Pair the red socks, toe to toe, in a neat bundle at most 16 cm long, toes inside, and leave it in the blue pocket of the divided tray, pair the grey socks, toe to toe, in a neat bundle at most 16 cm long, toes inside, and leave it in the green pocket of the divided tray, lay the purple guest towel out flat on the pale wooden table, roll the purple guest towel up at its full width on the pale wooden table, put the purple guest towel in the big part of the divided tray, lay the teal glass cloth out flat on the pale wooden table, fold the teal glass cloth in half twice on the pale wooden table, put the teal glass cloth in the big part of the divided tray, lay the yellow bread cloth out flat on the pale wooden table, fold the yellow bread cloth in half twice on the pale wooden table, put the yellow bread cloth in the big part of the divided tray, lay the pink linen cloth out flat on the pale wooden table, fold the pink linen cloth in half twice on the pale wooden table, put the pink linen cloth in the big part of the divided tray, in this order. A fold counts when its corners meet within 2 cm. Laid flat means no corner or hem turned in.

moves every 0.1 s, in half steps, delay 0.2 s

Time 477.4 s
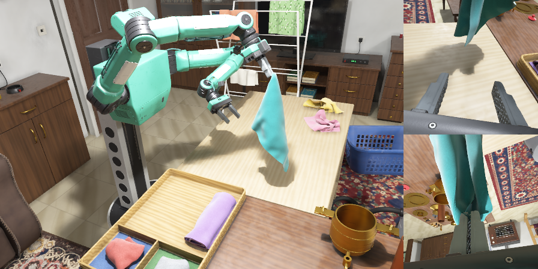C530 R553602529545581462565500576002e438555523 L522669573556547431422501437060e540628687

hold
hold
hold
hold
hold
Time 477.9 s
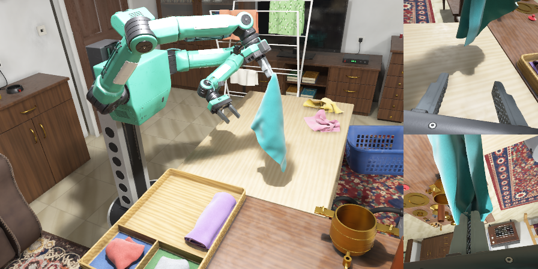C530 R553602529545581462565500576002e438555523 L522669573556547431422501437060e540628687

hold
hold
hold
hold
hold
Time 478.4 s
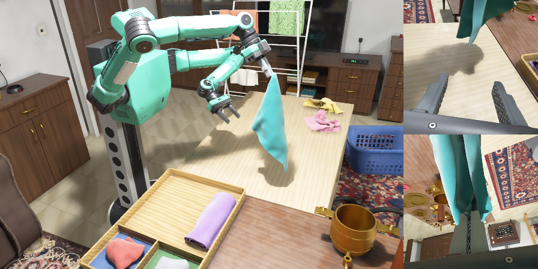C530 R553602529545581462565500576002e438555523 L522669573556547431422501437060e540628687

hold
hold
hold
hold
hold
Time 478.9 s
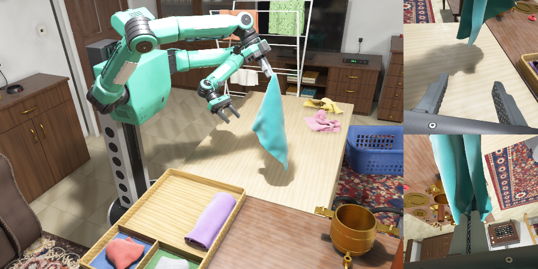C530 R553602529545581462565500576002e438555523 L522669573556547431422501437060e540628687

hold
hold
hold
hold
hold
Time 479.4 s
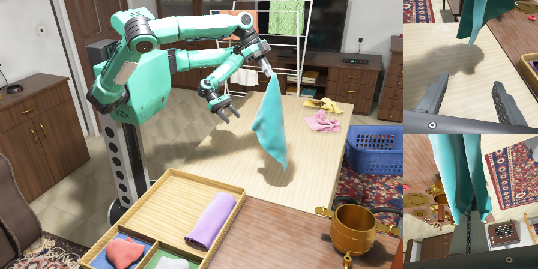C530 R553602529545581462565500576002e438555523 L522669573556547431422501437060e540628687

hold
hold
L506500499500506500503
L514504497500514500496
L524508499498522500500
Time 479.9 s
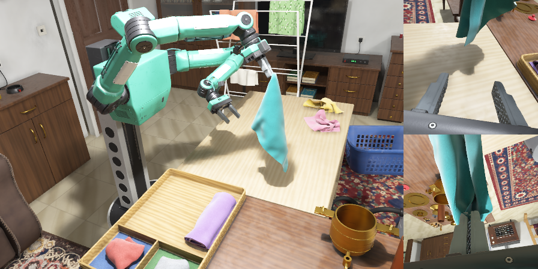C530 R553602529545581462565500576002e438555523 L523669572555547431421501438063e540628688

L529508500498526498500
L533508499498530498500e484488561
L532506497498532500495
L532506497498532500500
R496498499 L532508497498532500497
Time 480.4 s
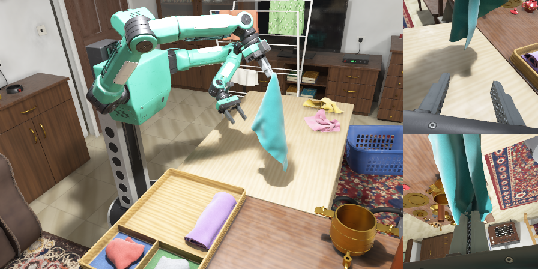C530 R553602529545581462565500576002e438555523 L531672572538545419409500458051e537626703

L533508499498530500500
L533506503498530498500
L531506504500532498500
L529508504500530500496
L525506503498524500500
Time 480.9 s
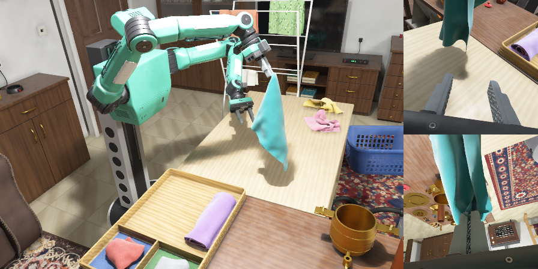C530 R553602529545581462565500576002e438555523 L540674572514544411401500485048e534619708

L517504504498518500500
L509502504500510500500
hold
hold
hold
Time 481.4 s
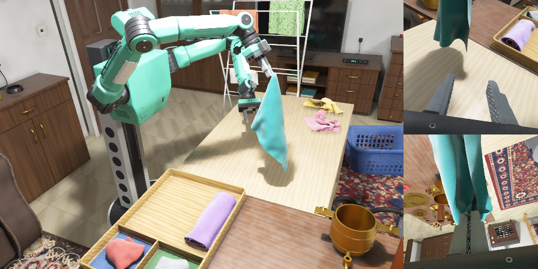C530 R553602529545581462565500576002e438555523 L545676573501543410400500498044e534610705

hold
L501500485498498498503
L502502469496496499496
L505506454492494500500
L505506446489492498493
L507508445489492498500
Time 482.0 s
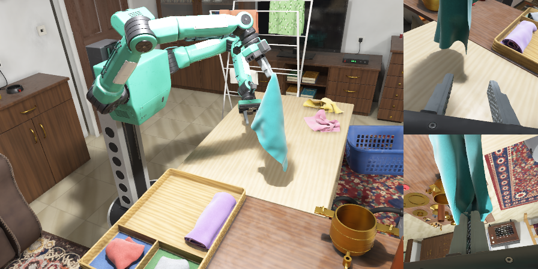C530 R553602529545581462565500576002e438555523 L545676569503541409400500497040e536617703

L508506449487492499500
L508506453487492499500
L505506458491492498497
L503506458
L503508458498498498500
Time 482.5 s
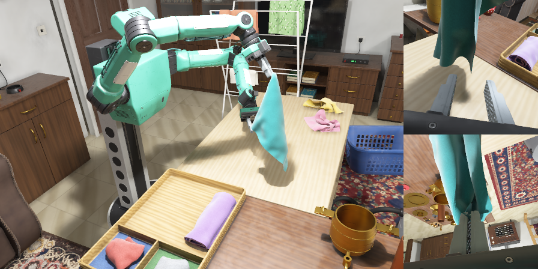C530 R553602529545581462565500576002e438555523 L548679556510532406401500490035e538637696

L502508461
L500508463
L501508467
L500508471
L500508480
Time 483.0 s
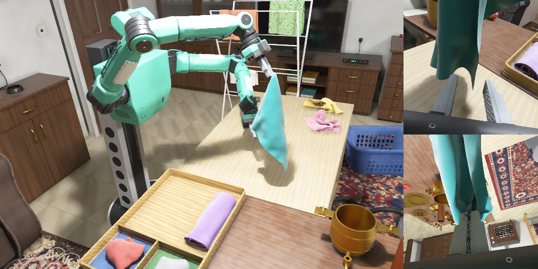C530 R553602529545581462565500576002e438555523 L549681546511531405401501489035e539642687

L499504488
L499502494
hold
hold
hold
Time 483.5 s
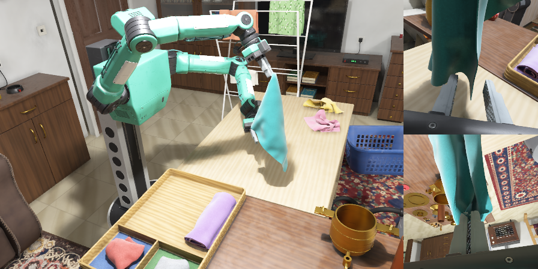C530 R553602529545581462565500576002e438555523 L549683542511531405401501489035e539643684

L498498500500500500487
hold
hold
hold
L498498500500500500488
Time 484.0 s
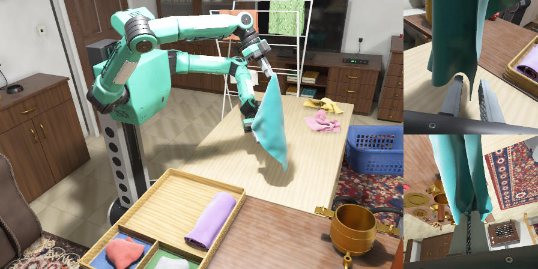C530 R553602529545581462565500576002e438555523 L549683542511531405401501489022e539643684

hold
hold
hold
L496498499500500500490
hold
hold
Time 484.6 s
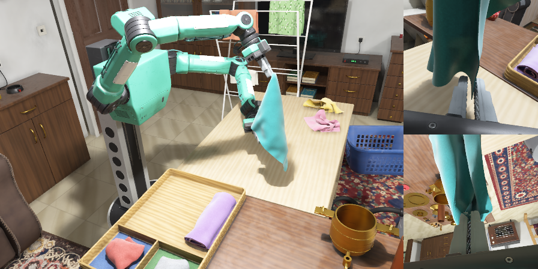C530 R553602529545581462565500576002e438555523 L549683542511531405401501488002e539643684

hold
L498498500
hold
hold
hold
hold
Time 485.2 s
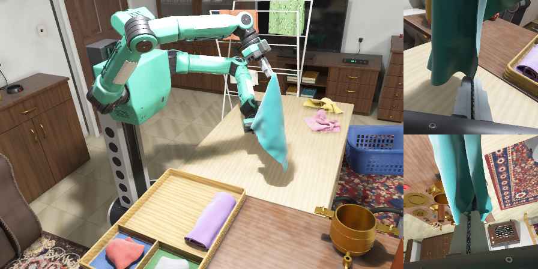C530 R553602529545581462565500576002e438555523 L549683542511531405401500489002e539643684

hold
R495498495500498500500 L501496504506504499500
R492498490500496500500 L509492512512508499500
R488498484500492500500 L519484521520512500500
R486500481502490500500 L524480526524516499500
R483502479502488502500 L531474530528518498500e484312436
R483504477502488502500 L533474532530518498500e470326425
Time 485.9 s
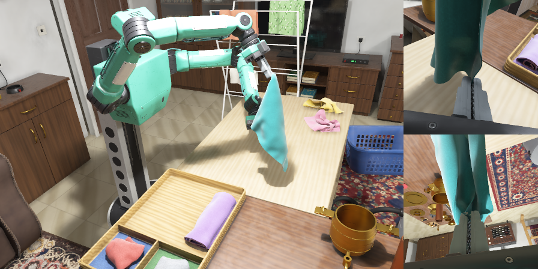C530 R552602527546581464561500580002e436555519 L553681545504541409400502497002e541619679

R487506478500488500500 L534472536532518497500e459348421
R489506478500488500500 L532468536530518498500e459388433
R490508480500486502500 L526470537533518499500e470432457
R490506482500486502500 L526470535533520499500e482462475
R490506480500486500500 L526468533532520497500e488476480
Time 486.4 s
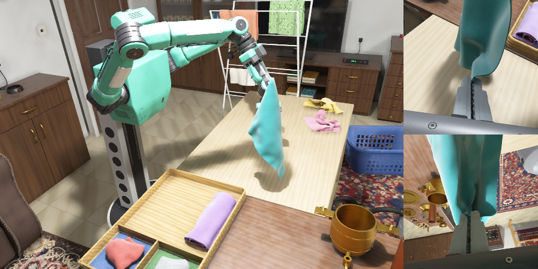C530 R549604521549582471551500586002e431557512 L562674555491563423401502513002e532585666

R488508480500482500500 L527468531531518493500e489482478
R488510480500480500500 L525460531531516491500e487482478
R489514478502478502500 L523456532531516491500e490484482
R491518479502476502500 L524454534529516490500e492492483
R492520481500476500500 L527454531529516490500e498500482
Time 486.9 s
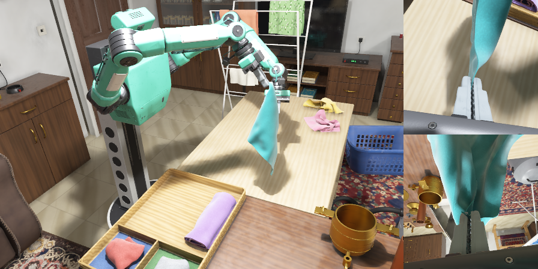C530 R546607516552583479537500593002e427561503 L569664563485583446404501529002e529579663

R492526483500478500500 L527454529530516489500e499504478
R493526485500478500500 L524454526530516489500e498502470
R493530485500476502500 L519458523528516488500e495502466
R493530485500474502500 L516462517528512486500e494500464
R493534487500474502500 L515466513527508482500e492498465
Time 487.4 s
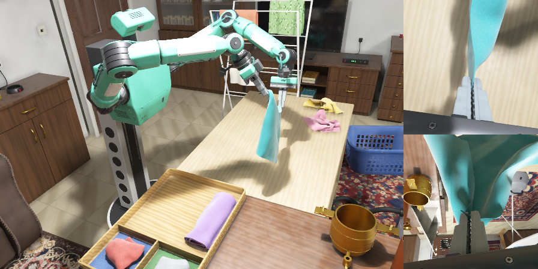C530 R545614511555583490517500599002e424568494 L576653570487595471409501542002e527577658

R493540487500472502500 L515468511526506478500e491494465
R493550487500472502500 L515470511526504476500e489494468
R494558489500472502500 L514470509525502474500e489494468
R494564491500472502500 L512474510525502474500e491498467
R496570493500470502500 L512474508525502474500e491500469
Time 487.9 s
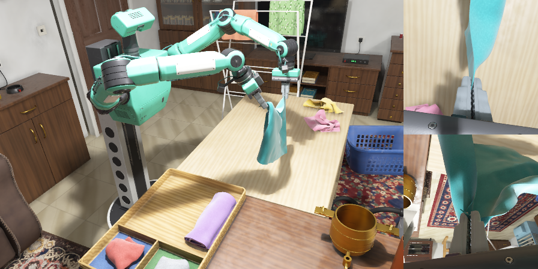C530 R544626507554584504492500600002e423579485 L581645573505600494412507547002e524574652

R497562497500474502500 L510478508522502479500e494502471
R498546500500482500500 L508484507517502484500e497502476
R498524502498490500500 L501490506510502490500e499504484
L499494504
hold
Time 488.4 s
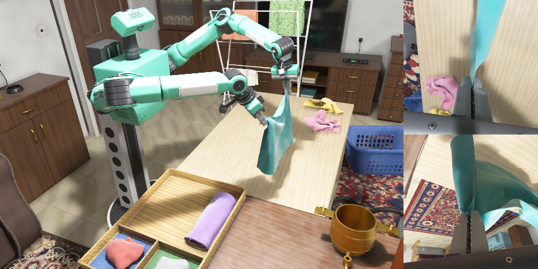C530 R544640506551585514473500596002e424589481 L583641574522597511415513550002e522572647

hold
hold
hold
hold
R499498504 L499500504
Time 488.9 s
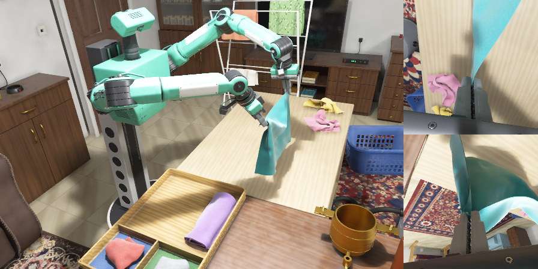C530 R544640506551585514473500596002e424589481 L583640574522597511415514551002e522572647

hold
L499498504
hold
hold
hold
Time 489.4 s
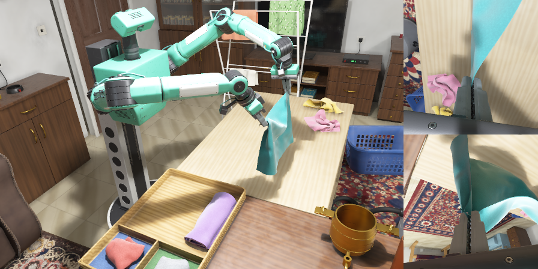C530 R544640506551585514473500596002e424589481 L583641575522597511415514551002e522572647

hold
hold
hold
hold
hold
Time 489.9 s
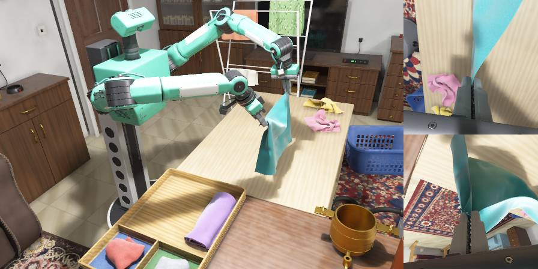C530 R544640506551585514473500596002e424589481 L583641575522597511415514551002e522572647

hold
hold
hold
hold
hold
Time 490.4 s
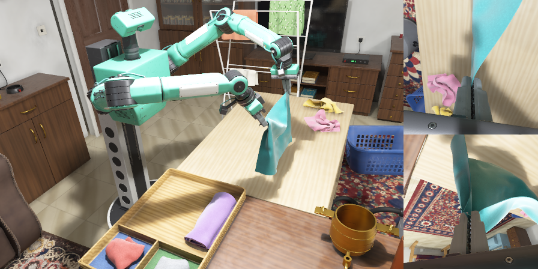C530 R544640506551585514473500596002e424589481 L583641575522597511415514551002e522572647

hold
hold
hold
hold
hold
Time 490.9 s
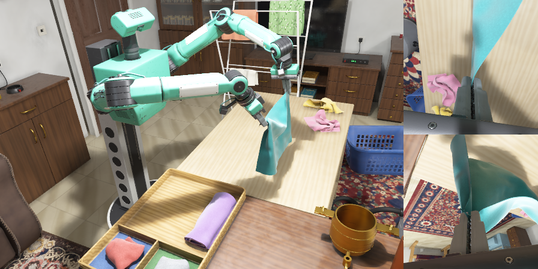C530 R544640506551585514473500596002e424589481 L583641575522597511415514551002e522572647

hold
hold
R496510501500498500500 L495510505497500497500e509512506
R495526503 L493524508496502493500e519518523
R493540506 L488538511494504489500e526526537
R490546508 L484546514493504487500e530532547
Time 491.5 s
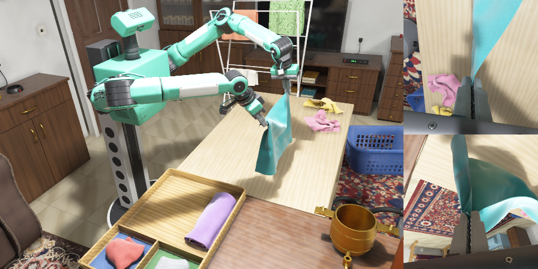C530 R543642506551585514472500596002e424590480 L583642575524597510415515550002e523573650

R486548511500498500500 L481552516491504488500e530534547
R484546512 L481550516491502488500e526532544
R480550512 L473550516492502490500e522532538
R478548511 L468546515494502491500e515522532
R470546513 L467542517494502491500e512518528
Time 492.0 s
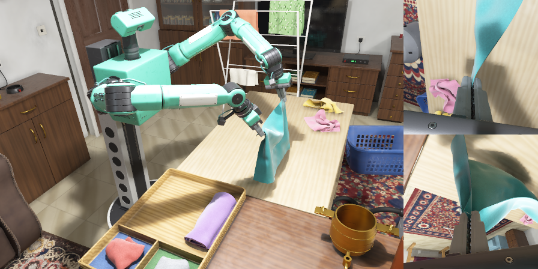C530 R541655508550585515472500596002e423594478 L579655578534594503419528551002e529580662

R462544514 L468542521494502491500e515528534
R461542519 L466542524494502491500e515530534
R464540522 L466540524494502491500e515534534
R462540524 L463538520492502491500e517538533
R460540525 L459540521492502493500e519546533
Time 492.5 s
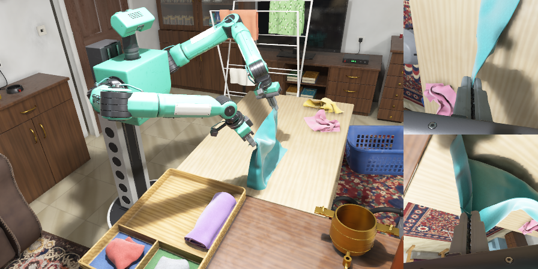C530 R533667511551585515472500596002e419595476 L571666583542591498422537551002e533586672

R458538525 L459538521494502491500e517546531
R456538524 L460538523494504491500e515552532
R458534521e485518489 L460538523494502491500e515556532
R461532519e486530484 L462536522494502491500e515558530
R465534518 L466538522494502493500e514560526
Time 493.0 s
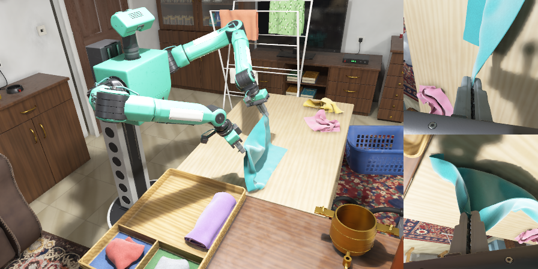C530 R523677517550585515472500596002e415597474 L561677588548587491427546550002e537598681

R465538518 L468542521495502495500e512564526
R464538522 L468542521495500497500e509570525
R462538524e494534489 L463540520495500497500e508586529
R462538524500500502500e491546486 L463536520495502497500e505598532
R464538522e494542489 L463536520495502495500e499602533
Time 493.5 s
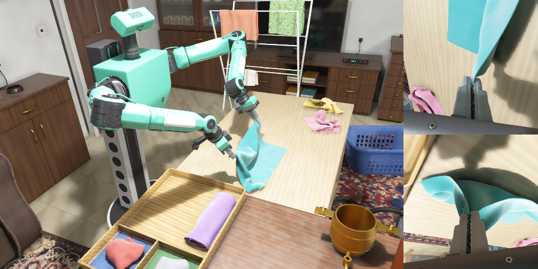C530 R514687522550585515472500596002e412603471 L553687594552584487429551549002e539615689

R463538520 L463536520495500495500e494598530
R463534518 L463534520493500495500e489590527
R461534519498498502500 L464536522e485582528
R461536519 L464536522495502497500e481580527
R467532517 L465532520495500495500e481570525
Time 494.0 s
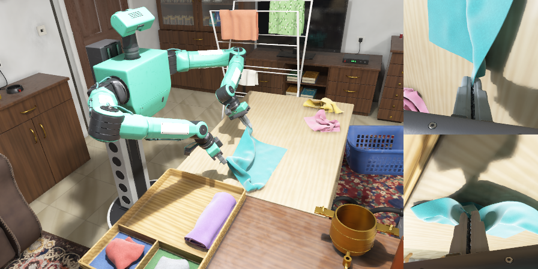C530 R504697527550586515472500596002e410611468 L543697599555582482431556546002e537639697

R469534517 L465532518495500495500e480566521
R471530516500500502500 L468530515495500497500e479560519
R469530519 L468528515495502497500e477556519
R471526518498500502500 L470524515495502497500e477550519
R473524518 L470522515495500497500e477544519
